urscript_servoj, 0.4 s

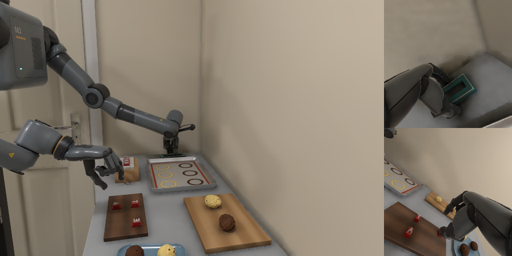R joints -11 74 -53 123 -50 -47 110, 410 -241 125, 42 -3 -91, 91 6 42, 19, tips 17 22 124, 26 70 125, 6 44 75, -13 40 66. L joints 37 5 -5 35 -24 -85 116, 603 343 16, 0 1 -100, 19 -98 -1, 65, tips 17 -6 124, 27 -87 125, 6 -88 125, -13 -40 67. Torso joints 845. Camera 548 -963 418, 11 97 -20, 99 -11 1
servoj([-0.1850, 1.2952, -0.9263, 2.1488, -0.8810, -0.8284, 1.9248]) # right
rq_move(205) # right
set_thumb([0.017, 0.022, 0.124]) # right
set_index([0.026, 0.070, 0.125]) # right
set_middle([0.006, 0.044, 0.075]) # right
set_ring([-0.013, 0.040, 0.066]) # right
servoj([0.6529, 0.0916, -0.0868, 0.6114, -0.4210, -1.4879, 2.0329]) # left
rq_move(81) # left
set_thumb([0.017, -0.006, 0.124]) # left
set_index([0.027, -0.087, 0.125]) # left
set_middle([0.006, -0.088, 0.125]) # left
set_ring([-0.013, -0.040, 0.067]) # left
set_torso([0.845])

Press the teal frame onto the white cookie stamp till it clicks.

set_thumb([0.017, 0.021, 0.124]) # right
set_middle([0.006, 0.044, 0.074]) # right
servoj([0.6519, 0.0913, -0.0867, 0.6132, -0.4214, -1.4882, 2.0329]) # left
rq_move(109) # left
set_thumb([0.017, -0.011, 0.124]) # left
set_index([0.027, -0.082, 0.125]) # left
set_middle([0.006, -0.083, 0.125]) # left
set_ring([-0.013, -0.040, 0.066]) # left
